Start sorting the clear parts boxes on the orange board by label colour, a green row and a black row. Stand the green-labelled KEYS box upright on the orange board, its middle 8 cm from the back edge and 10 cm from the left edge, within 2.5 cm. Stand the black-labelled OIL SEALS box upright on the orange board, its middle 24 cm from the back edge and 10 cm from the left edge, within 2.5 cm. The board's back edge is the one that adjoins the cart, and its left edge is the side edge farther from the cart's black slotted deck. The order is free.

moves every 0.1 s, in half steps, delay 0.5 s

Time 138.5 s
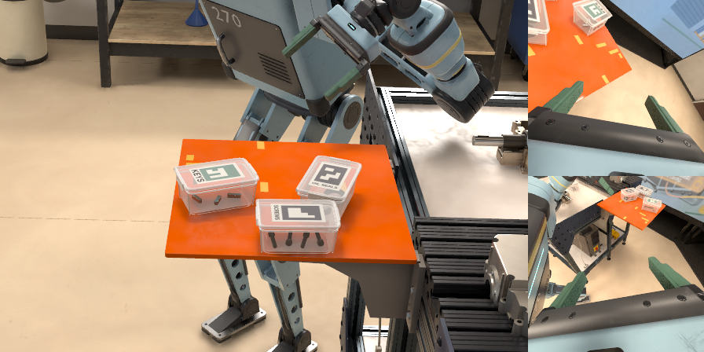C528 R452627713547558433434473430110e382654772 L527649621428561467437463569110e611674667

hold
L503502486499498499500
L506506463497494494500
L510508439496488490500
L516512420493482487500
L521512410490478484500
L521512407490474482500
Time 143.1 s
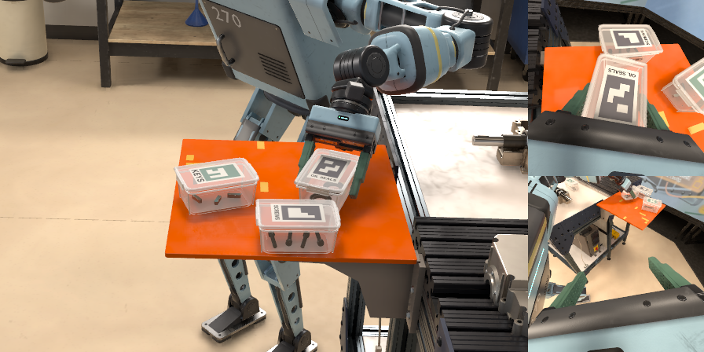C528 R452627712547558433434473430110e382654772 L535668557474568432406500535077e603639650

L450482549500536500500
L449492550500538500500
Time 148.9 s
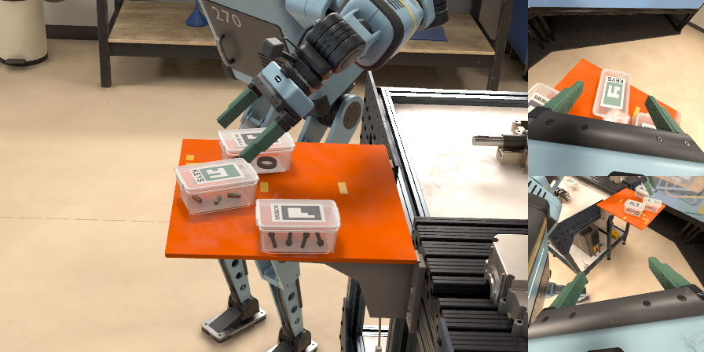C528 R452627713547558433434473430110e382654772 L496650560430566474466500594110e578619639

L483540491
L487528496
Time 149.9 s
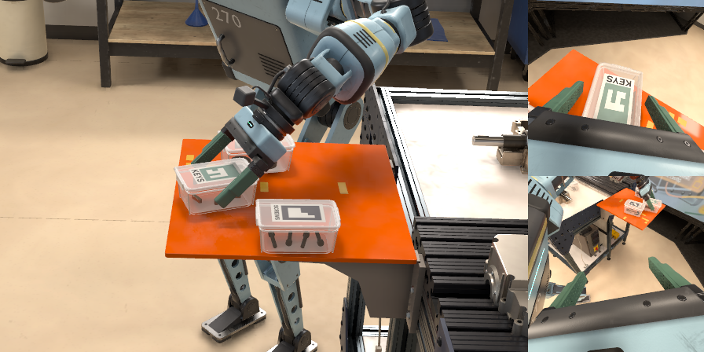C528 R452627713547558433434473430110e382654772 L486669557431566472462500593110e570625635

hold
hold
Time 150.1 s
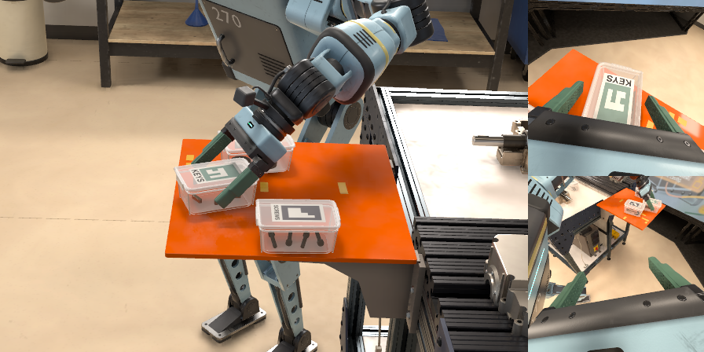C528 R452627713547558433434473430110e382654772 L486669557431566472462500593110e570625635

hold
L500486500
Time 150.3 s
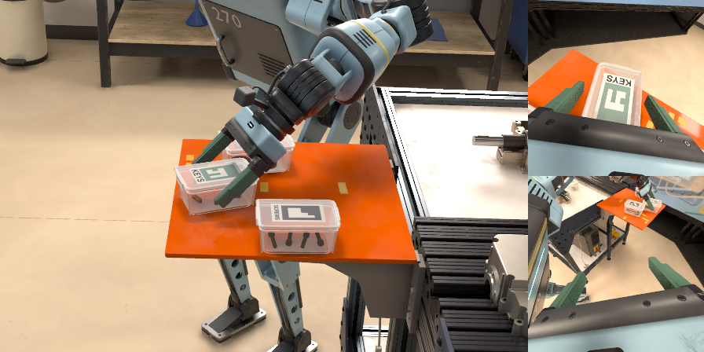C528 R452627713547558433434473430110e382654772 L486669557431566472462500593100e570625635

L500462500500500500492
L504436501500496500500
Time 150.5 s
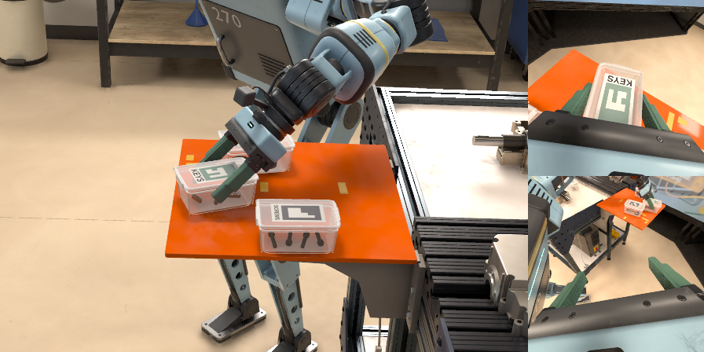C528 R452627713547558433434473430110e382654772 L486669557431566472462500593077e570625635

L513418504500486500500
L531424514500476500500
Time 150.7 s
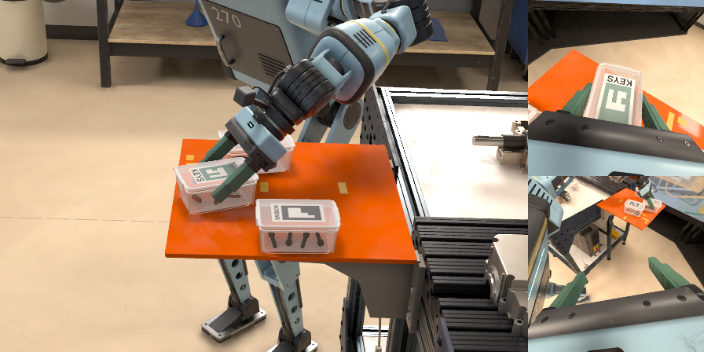C528 R452627713547558433434473430110e382654772 L486669557431566472462500593077e570625635

L555454530500470500500
L569482539500466500500e586484542
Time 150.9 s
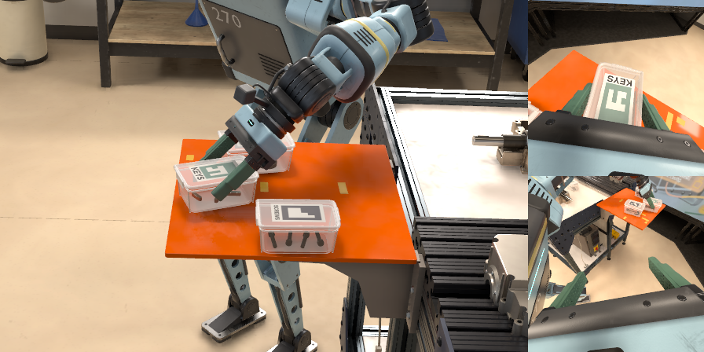C528 R452627712547558433434473430110e382654772 L486667557431566472462500593077e570624635

L572496539500464500500e582498540
L568500537500464500500
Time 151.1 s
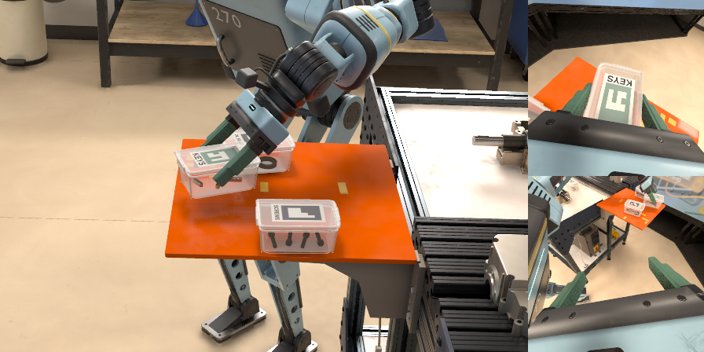C528 R452627712547558433434473430110e382654772 L487660558431566470460500592077e571621636

L563502536503464500500
L562500535503462500500
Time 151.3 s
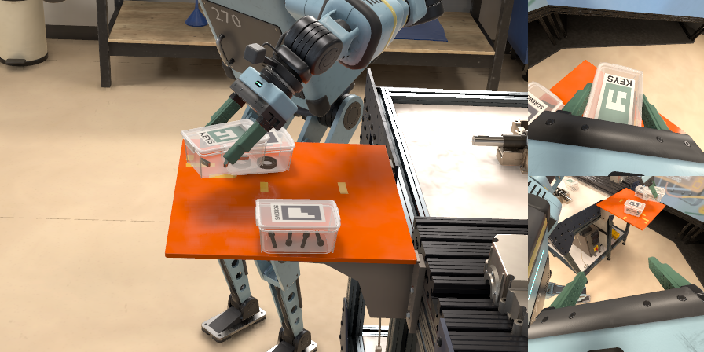C528 R452627713547558433434473430110e382654772 L492652559435566463450500587077e575616639

L566500533500462500500
L566500533499462499500
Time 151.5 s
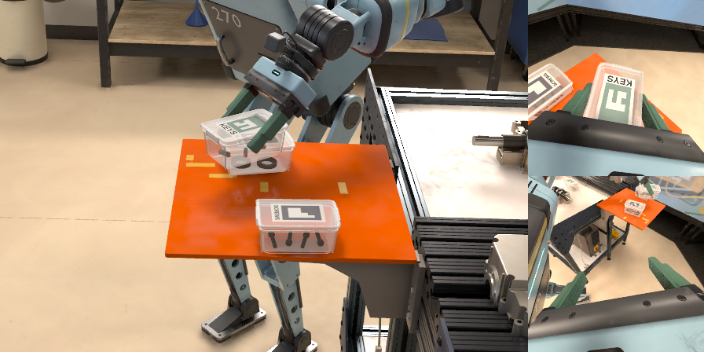C528 R452627713547558433434473430110e382654772 L500651564441566454439501579077e584614644

L566500533501462499500
L568502535501462499500
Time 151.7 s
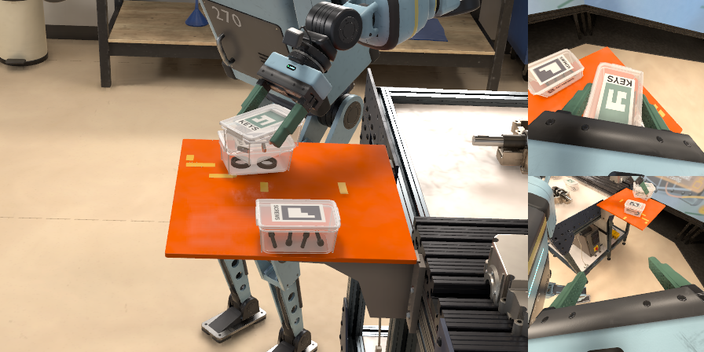C528 R452627713547558433434473430110e382654772 L508651568447566446429500570077e593614648

L572508536501462499500
L575520536501462499500
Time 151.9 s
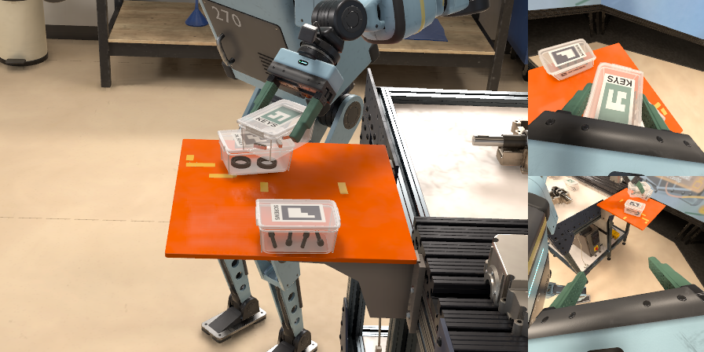C528 R452627713547558433434473430110e382654772 L515651571455566439419500559077e598616652

L569536533501464499500
L553548526501468499500
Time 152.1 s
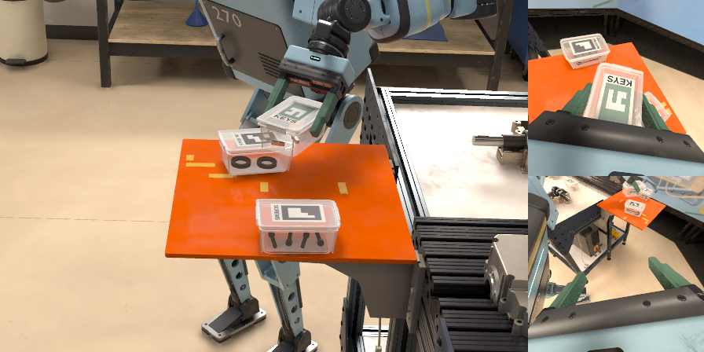C528 R452627713547558433434473430110e382654772 L523651575464566433412500547077e604618655

L537556517501472499500
L521554510501480499500
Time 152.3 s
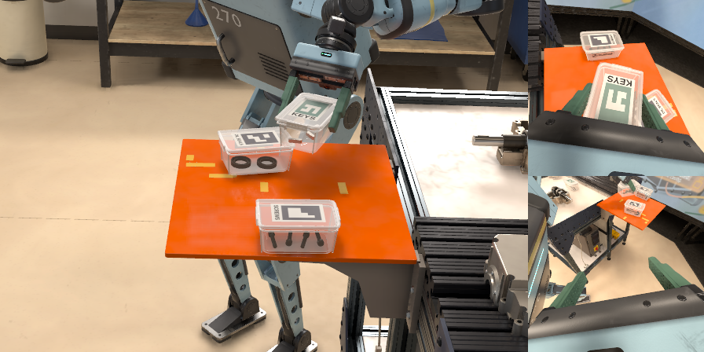C528 R452627713547558433434473430110e382654772 L530651579474566429406499534077e608618659

L510544504501486499500
L504530501500490500500
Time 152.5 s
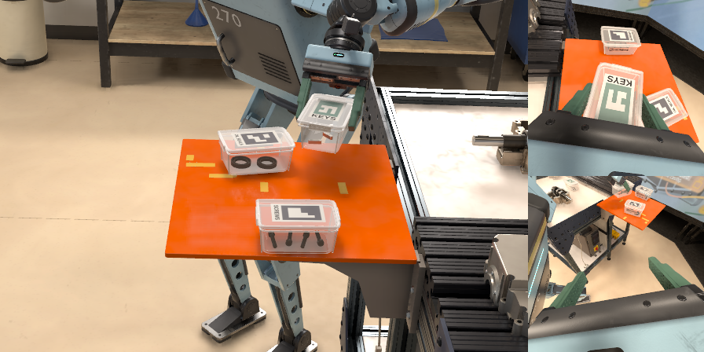C528 R452627713547558433434473430110e382654772 L538654583484566426402499521077e610614664

hold
hold
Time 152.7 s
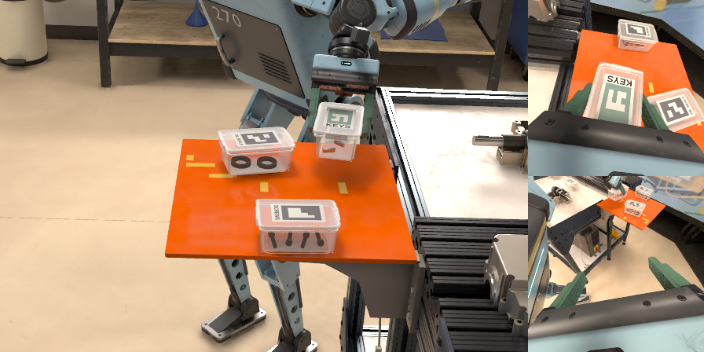C528 R452627713547558433434473430110e382654772 L544659585493566425400500509077e611612667

hold
hold
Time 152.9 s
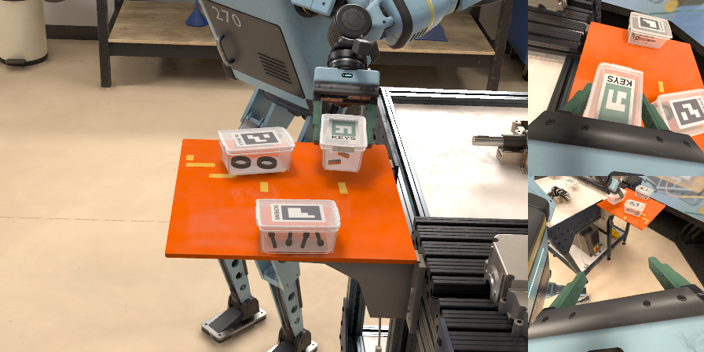C528 R452627713547558433434473430110e382654772 L545665586498566425400500502077e611613666

L500502500
L500506500
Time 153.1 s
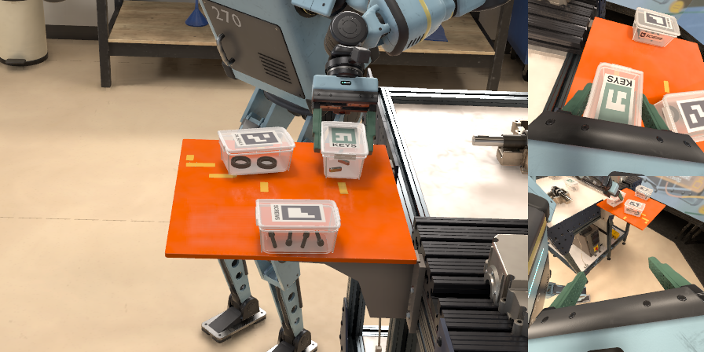C528 R452627713547558433434473430110e382654772 L546668586501566425400500499077e611615664

L500510500
L500510500
L500510500
L499512501
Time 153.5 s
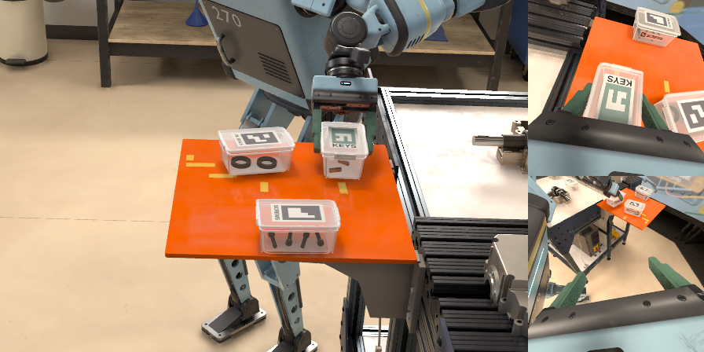C528 R452627713547558433434473430110e382654772 L546668586501566425400500499077e611616664

L500500500
hold
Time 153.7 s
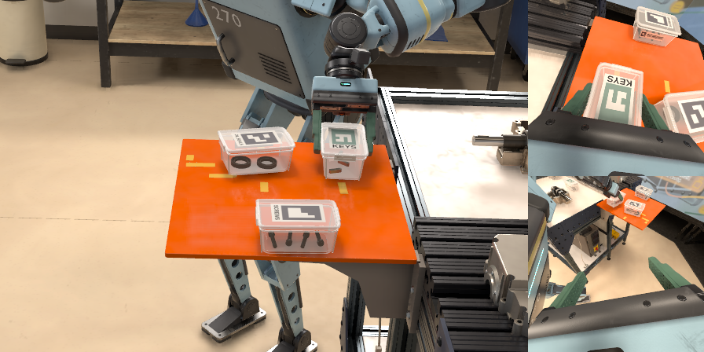C528 R452627713547558433434473430110e382654772 L546668586501566425400500499077e611616664

hold
hold
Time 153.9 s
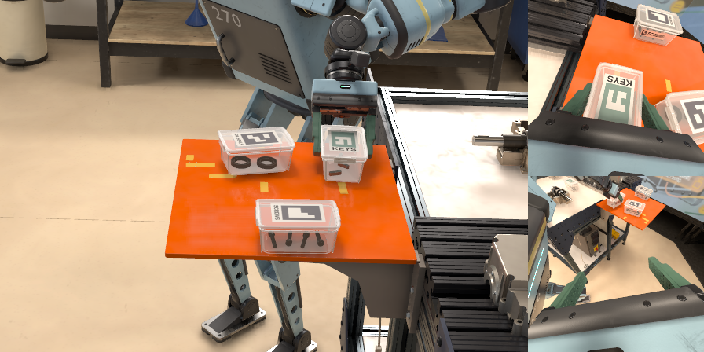C528 R452627713547558433434473430110e382654772 L546669586501566425400500499077e611616664

hold
hold
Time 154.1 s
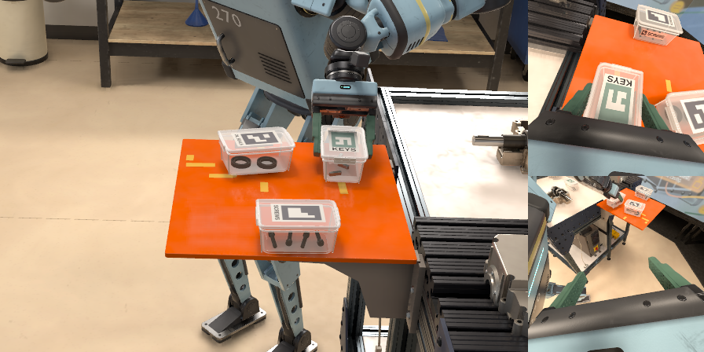C528 R452627713547558433434473430110e382654772 L546669586501566425400500499077e611616663

L500500500500500500533
hold
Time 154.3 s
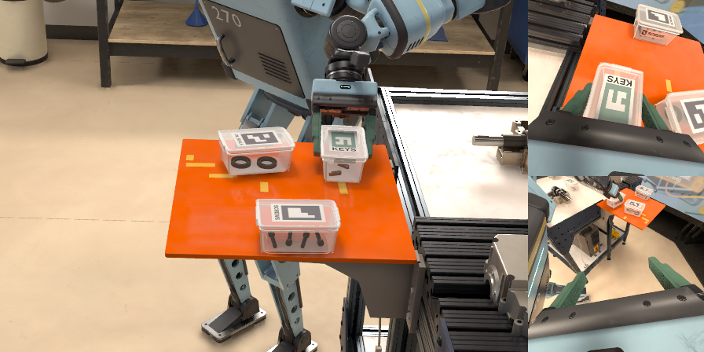C528 R452627713547558433434473430110e382654772 L546669586501566425400500499077e611616664

hold
hold
hold
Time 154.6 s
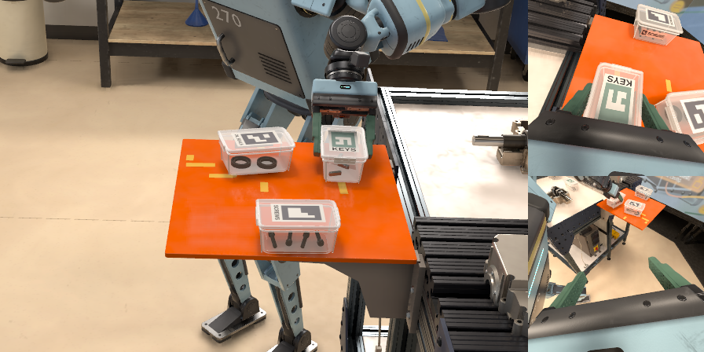C528 R452627713547558433434473430110e382654772 L546669586501566425400500499077e611616664

hold
L500490503
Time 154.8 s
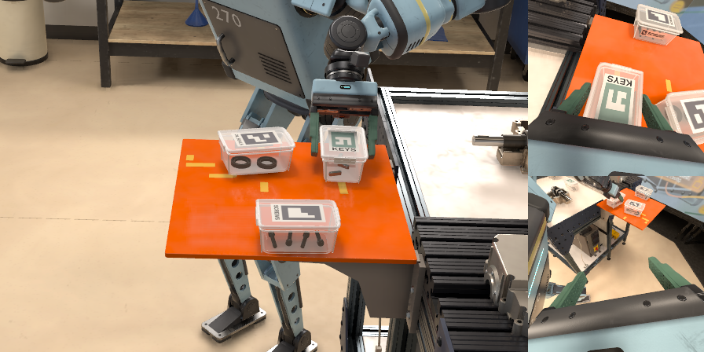C528 R452627713547558433434473430110e382654772 L546669586501566425400500499093e611616664

L500472508
L500450517
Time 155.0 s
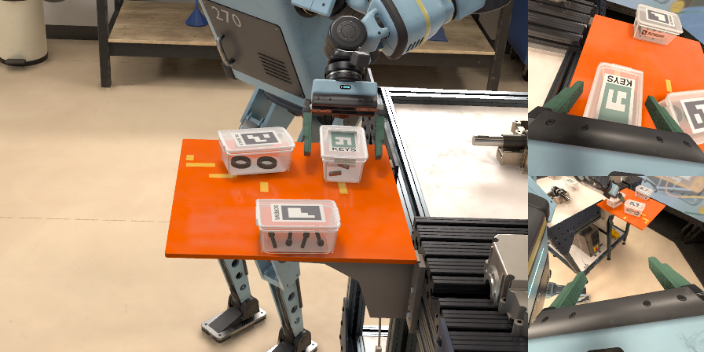C528 R452627713547558433434473430110e382654772 L546669586501566425400500499110e611616664

L501432524
L501424530
L500430537
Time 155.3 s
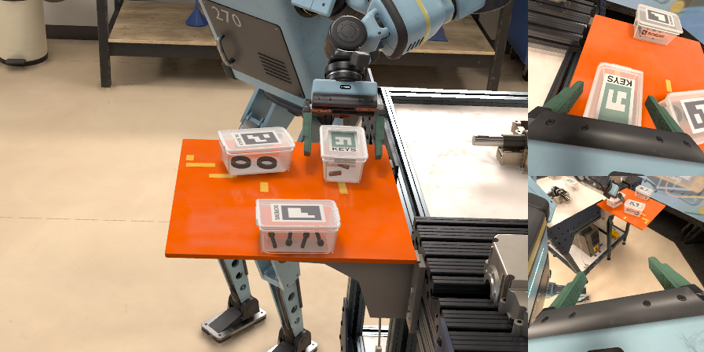C528 R452627713547558433434473430110e382654772 L546669586501566425400500499110e611616664

L501440541501500499500
L501452541
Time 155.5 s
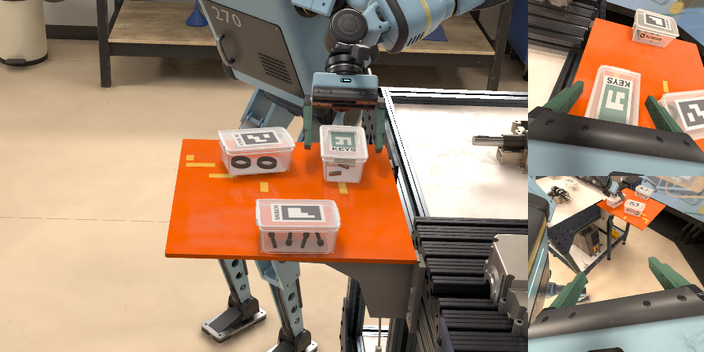C528 R452627712547558433434473430110e382654772 L546665587501566425400500499110e611615665

L500464534
L500474525
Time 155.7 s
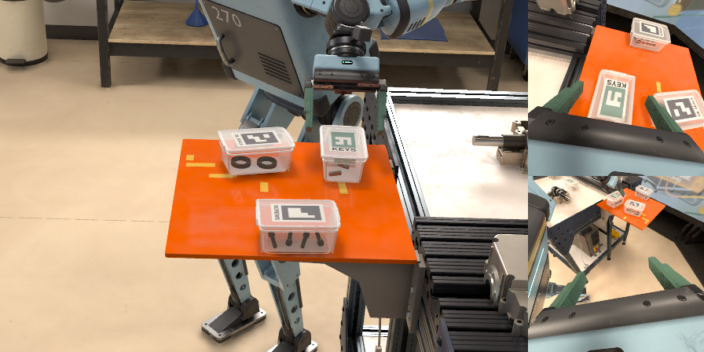C528 R452627713547558433434473430110e382654772 L546657590500566425400500499110e612611668

L501484516
L501492507
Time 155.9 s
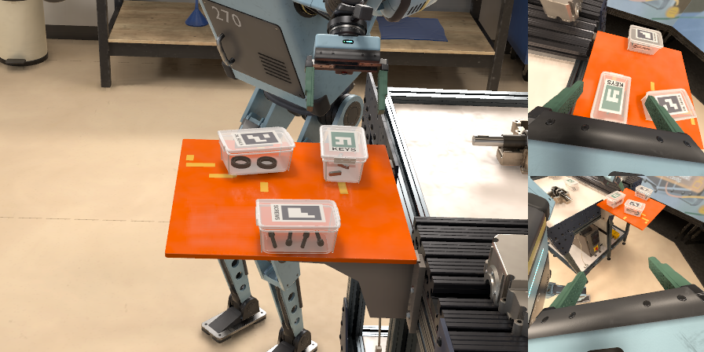C528 R452627713547558433434473430110e382654772 L546650595500566425400500499110e613608671

hold
hold
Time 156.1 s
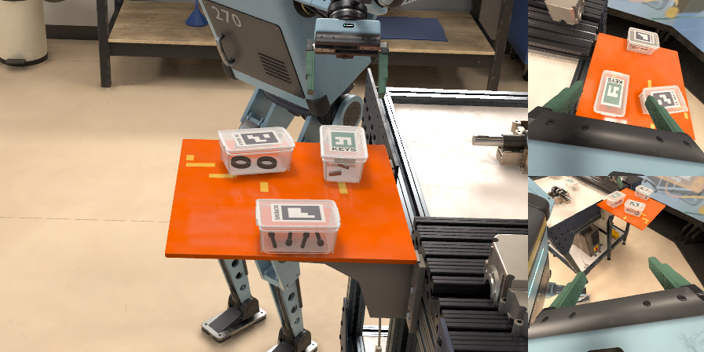C528 R452627713547558433434473430110e382654772 L546645599501566425400500499110e613605675

hold
hold
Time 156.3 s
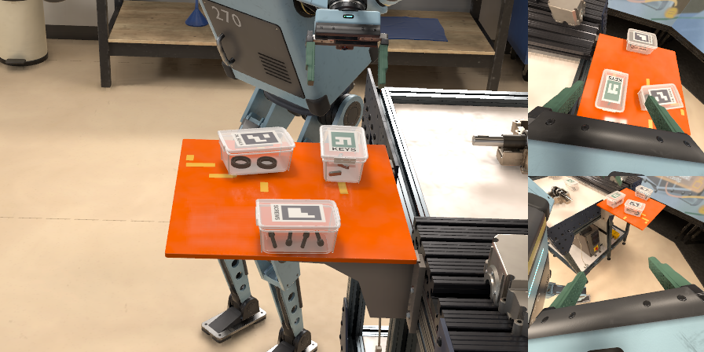C528 R452627713547558433434473430110e382654772 L546642602500566425400500499110e614604677

hold
hold
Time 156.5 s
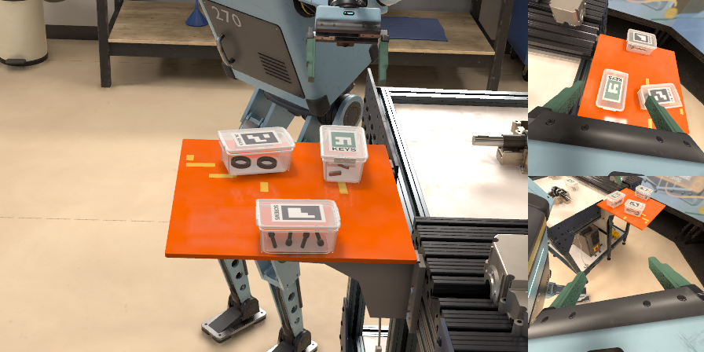C528 R452627713547558433434473430110e382654772 L546642602500566425400500499110e614604678

hold
hold
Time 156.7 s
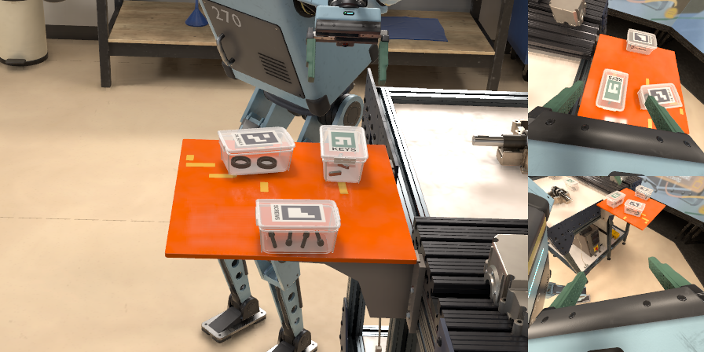C528 R452627713547558433434473430110e382654772 L546642602500566425400500499110e614604678

hold
hold
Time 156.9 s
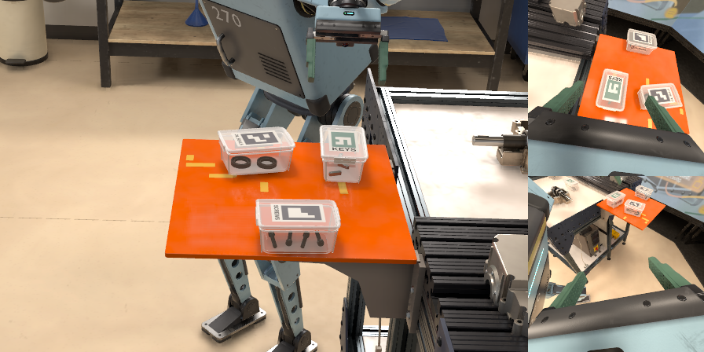C528 R452627713547558433434473430110e382654772 L546642602500566425400500499110e614604678

hold
hold
